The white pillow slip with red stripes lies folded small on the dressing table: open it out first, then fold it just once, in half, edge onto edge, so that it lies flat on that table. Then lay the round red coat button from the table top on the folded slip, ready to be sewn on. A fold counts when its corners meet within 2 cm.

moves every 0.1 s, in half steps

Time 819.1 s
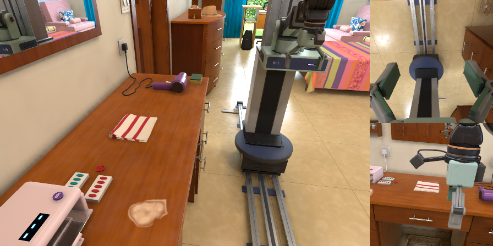C531 R609565457500600500401500515096e616515480

hold
B503500500
B509500500
B519500500
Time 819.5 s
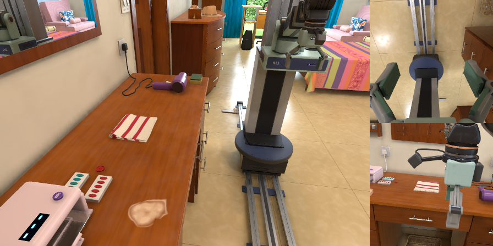C531 R609565455500600500401500515096e616515479

B530500500
B539500500
B547500500
B555500500
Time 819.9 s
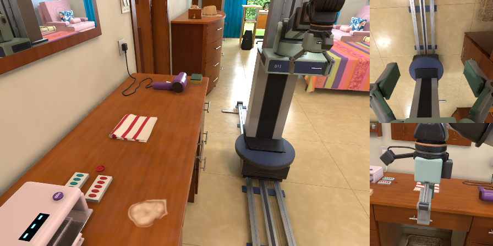C531 R606565438500600500401500515096e614515464

B561500500
B566501500
B569501500
B571500500
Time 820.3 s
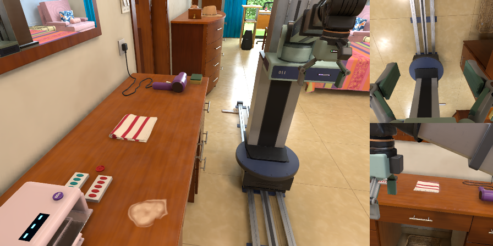C531 R603565411500600500401500515096e610515438

B572500499
B572500499
B569500500
B566500500
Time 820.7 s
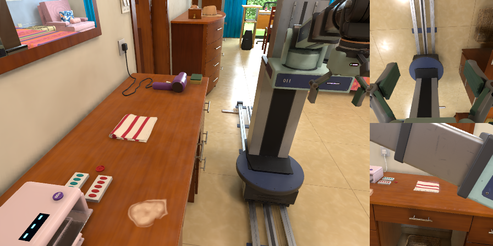C531 R598565382500600500401500515096e605515408

B561501500
B555501500
B547500500
B539500500
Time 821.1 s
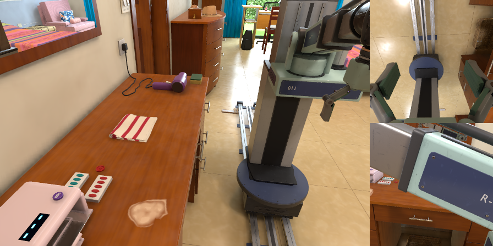C531 R595565360500600500401500515096e602515385

B530500500
B521500500
B511500500
hold
